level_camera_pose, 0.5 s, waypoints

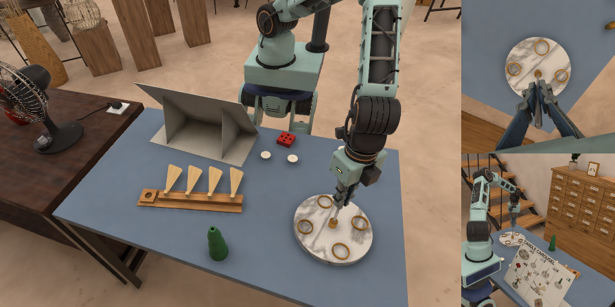R 235 614 386, 0 100 0, 90 0 43, 7. Base. Camera 771, -6 73 68, 100 9 0
R559654346500600500590500543007 B500500500

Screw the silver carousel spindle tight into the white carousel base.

R559654346500600500599500515022
